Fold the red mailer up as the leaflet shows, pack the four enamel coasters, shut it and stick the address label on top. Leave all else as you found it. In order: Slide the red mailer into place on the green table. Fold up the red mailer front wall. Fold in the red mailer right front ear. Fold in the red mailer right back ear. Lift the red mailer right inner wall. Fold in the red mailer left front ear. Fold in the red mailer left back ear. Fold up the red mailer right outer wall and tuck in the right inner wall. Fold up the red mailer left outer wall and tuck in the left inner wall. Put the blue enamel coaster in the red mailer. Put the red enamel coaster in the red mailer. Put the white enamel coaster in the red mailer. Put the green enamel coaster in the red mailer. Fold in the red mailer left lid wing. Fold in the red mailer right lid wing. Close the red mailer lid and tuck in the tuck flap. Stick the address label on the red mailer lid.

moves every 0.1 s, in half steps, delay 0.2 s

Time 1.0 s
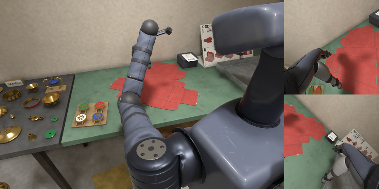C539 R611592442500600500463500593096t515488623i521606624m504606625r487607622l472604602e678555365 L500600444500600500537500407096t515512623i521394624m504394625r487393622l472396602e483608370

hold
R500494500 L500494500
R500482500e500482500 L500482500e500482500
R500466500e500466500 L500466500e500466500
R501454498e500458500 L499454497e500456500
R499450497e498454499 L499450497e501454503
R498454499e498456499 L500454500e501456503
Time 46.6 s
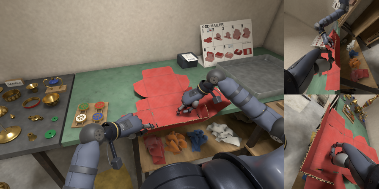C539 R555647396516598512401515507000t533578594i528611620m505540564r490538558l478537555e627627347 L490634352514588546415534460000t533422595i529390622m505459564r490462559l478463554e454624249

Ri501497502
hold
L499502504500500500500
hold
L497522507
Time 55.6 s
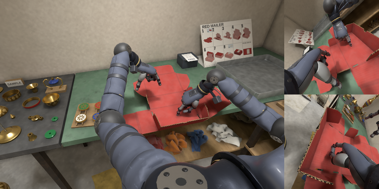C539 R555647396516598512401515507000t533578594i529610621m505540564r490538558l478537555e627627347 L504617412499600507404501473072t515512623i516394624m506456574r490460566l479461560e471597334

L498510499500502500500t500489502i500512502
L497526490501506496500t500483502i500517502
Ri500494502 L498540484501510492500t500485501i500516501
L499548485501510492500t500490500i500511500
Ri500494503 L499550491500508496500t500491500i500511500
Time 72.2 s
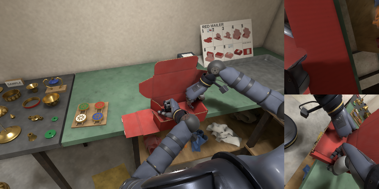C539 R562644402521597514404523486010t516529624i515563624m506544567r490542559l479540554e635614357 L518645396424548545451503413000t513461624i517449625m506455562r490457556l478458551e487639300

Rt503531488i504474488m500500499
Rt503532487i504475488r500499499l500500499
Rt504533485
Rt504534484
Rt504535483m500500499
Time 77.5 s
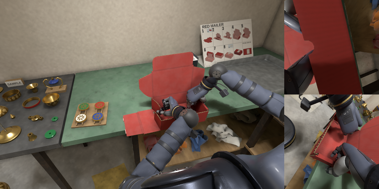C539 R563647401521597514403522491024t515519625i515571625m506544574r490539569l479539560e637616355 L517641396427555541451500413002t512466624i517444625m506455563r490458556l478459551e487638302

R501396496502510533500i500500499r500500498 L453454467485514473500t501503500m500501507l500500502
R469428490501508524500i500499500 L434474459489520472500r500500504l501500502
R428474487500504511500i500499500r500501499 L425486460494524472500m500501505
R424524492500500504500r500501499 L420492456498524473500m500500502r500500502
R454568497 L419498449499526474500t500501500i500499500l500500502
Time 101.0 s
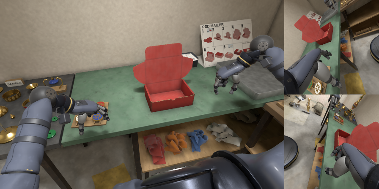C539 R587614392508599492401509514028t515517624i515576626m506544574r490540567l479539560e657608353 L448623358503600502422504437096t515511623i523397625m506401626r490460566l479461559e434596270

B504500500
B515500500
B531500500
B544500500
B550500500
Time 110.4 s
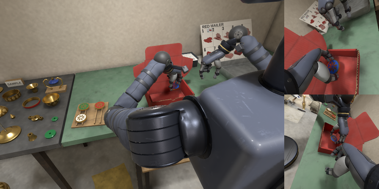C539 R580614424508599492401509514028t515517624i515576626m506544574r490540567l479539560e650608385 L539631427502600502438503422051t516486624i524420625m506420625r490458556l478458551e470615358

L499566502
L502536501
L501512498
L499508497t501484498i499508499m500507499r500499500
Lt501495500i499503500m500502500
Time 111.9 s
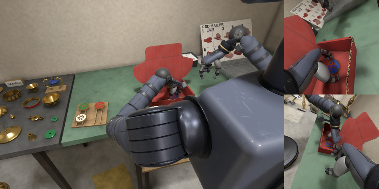C539 R580614424508599492401509514028t515517624i515576626m506544574r490540567l479539560e650608385 L540648428502600502438503422066t515493624i524412625m506411625r490460561l478460555e472623352

L498420499t500503500r500500502
L499400497t500496500r500500502
L493402495t500494500r500500502l500500502
L467420491r500500502
L438444489t500497500
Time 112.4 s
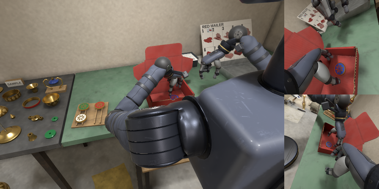C539 R580614424508599492401509514028t515517624i515576626m506544574r490540567l479539560e650608385 L539632427502600503438503422073t515499624i524412625m506411625r490460564l478461558e471618356

L416468485
L404486482
L400496481
L402498481
L401498485
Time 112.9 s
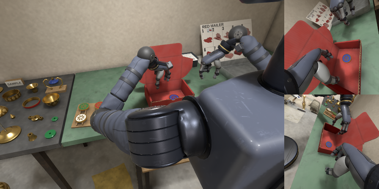C539 R580614424508599492401509514028t515517624i515576626m506544574r490540567l479539560e650608385 L519621424502600503438503422069t515495624i524412625m506411625r490460566l478461559e459612353

L400498487500502500500
L403496486500504500500
L403496484500506500500
L403498486500506500500
L400500487498506499500t500503500i499497500m500497500
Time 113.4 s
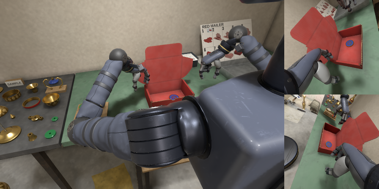C539 R580614424508599492401509514028t515517624i515576626m506544574r490540567l479539560e650608385 L491620420502600503436504423069t515495624i524412625m506411625r490460566l478461559e445609339

L402500488498508499500
L404500488499510502500
L402502488499512502500i500499500
L399504489500512500500
L401504489500510500500
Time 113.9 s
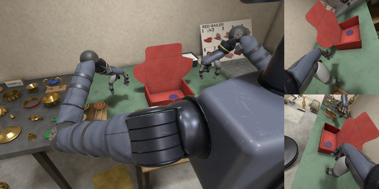C539 R580614424508599492401509514028t515517624i515576626m506544574r490540567l479539560e650608385 L464620416502600502430503429074t515498624i523409625m506409625r490460566l478461559e436604329

L406508489499510502500
L420530490499510502500
L441552492500508500500
L470540495
hold
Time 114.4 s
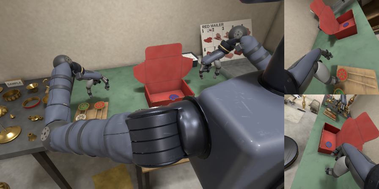C539 R580614424508599492401509514028t515517624i515576626m506544574r490540567l479539560e650608385 L439625414503600502423504436074t515498624i523409626m506408625r490460566l478461559e433600327

hold
hold
hold
hold
L497530501
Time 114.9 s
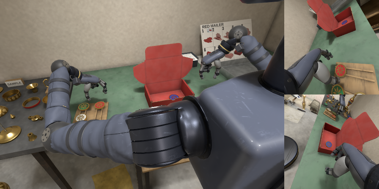C539 R580614424508599492401509514028t515517624i515576626m506544574r490540567l479539560e650608385 L437628413503600502423504437074t515498624i523409626m506408625r490460566l478461559e433601326

L497558503
L498568506
L498564506
L499548502
L501530498
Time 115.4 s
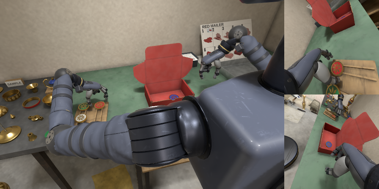C539 R580614424508599492401509514028t515517624i515576626m506544574r490540567l479539560e650608385 L436640414503600502422504437074t515498624i523409626m506408625r490460566l478461559e435604326

L501514498
hold
hold
Lt500496500i500504500m500504500
Lt500495500m500505500
Lt500495500i500504500
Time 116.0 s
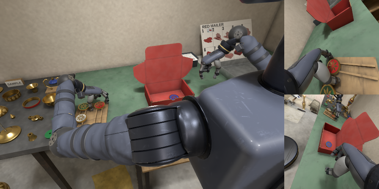C539 R580614424508599492401509514028t515517624i515576626m506544574r490540567l479539560e650608385 L436646414503600502423504437074t515498624i523409626m506408625r490460566l478461559e436607326

Lt500495500i500504500m500505500
Lt500495500i500504500m501505500
Li500504500m501505500
Lt500496500i500505500m500505500
Lt500496500i500505500m500505500
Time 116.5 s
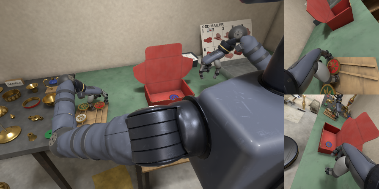C539 R580614424508599492401509514028t515517624i515576626m506544574r490540567l479539560e650608385 L436646414503600502423504437059t515490624i523415626m506416625r490460566l478461559e436607326

Lt500496500i500505500m500501500
Lt500497500i500501500m500502500
Lt500489499i500504500m500505499r500500498l501500498
Lt501482498i499508499m499509498r500500497
L500498500t501480497i499510499m499510498l501500497
L500486500t502480497i499512499m499512498r500500497
L500468500r500500497l501500498
L500438500t501480497l500500498
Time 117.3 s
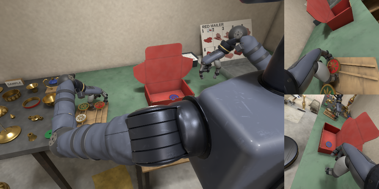C539 R580614424508599492401509514028t515517624i515576626m506544574r490540567l479539560e650608385 L436646414503600502422504437051t515486624i523419626m506420625r490460563l479461557e436607326

L501418498r500500497l500500498
L501442498
L501480498t501479496r500499497l500499498
L500498500
hold
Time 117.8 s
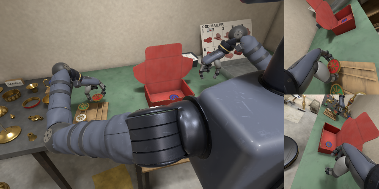C539 R580614424508599492401509514028t515517624i515576626m506544574r490540567l479539560e650608385 L436631414503600502423504437051t516486625i523420626m506421626r490460559l479461554e434602327

L506496500r499499499l500499498
L539474504
L572452509500498500500
L588454511500494500500m501510497r500499499l500499499
L594468511500490500500
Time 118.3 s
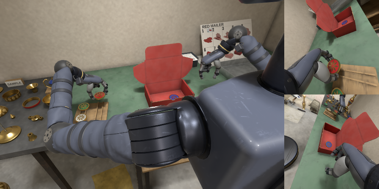C539 R580614424508599492401509514028t515517624i515576626m506544574r490540567l479539560e650608385 L442628415503600502423504437051t516486624i523420626m506421626r490458557l478459551e434602327

L600480509500486500500
L601486509500486500500
L603492510501486498500
L605494511501486498500
L605496511500488500500
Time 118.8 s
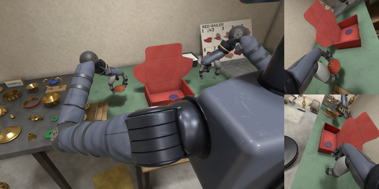C539 R580614424508599492401509514028t515517624i515576626m506544574r490540567l479539560e650608385 L469621417502600502430503429051t516486624i524420626m507421625r490458556l478458551e437605330

L603496512500492500500
L600498513500494500500
L600498513500494500500
L601502516
L602502518
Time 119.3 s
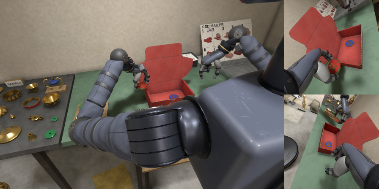C539 R580614424508599492401509514028t515517624i515576626m506544574r490540567l479539560e650608385 L497620420502600502437503422051t516486624i524420626m507421625r490458556l478458551e445610339

L602502518
L600502518
L599510517
L592520517
L568550512
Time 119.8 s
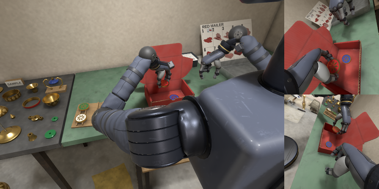C539 R580614424508599492401509514028t515517624i515576626m506544574r490540567l479539560e650608385 L526621425502600502438503422051t516486624i524420626m507421625r490458556l478458551e460612354

L543578506
L518596503
L502596501
L498568499
L500536500
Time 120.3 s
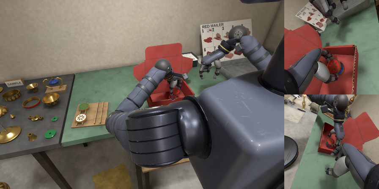C539 R580614424508599492401509514028t515517624i515576626m506544574r490540567l479539560e650608385 L540640427502600502438503422051t516486624i524420626m507421625r490458556l478458551e471619355

L500514500
L499506497t500484498i499508499m500507499r500499500
Lt500494500i500502500m500502501r500499500
Lt500501500i500499500m500499501r500501500
Lt500502500i500497500m500497501r500501500
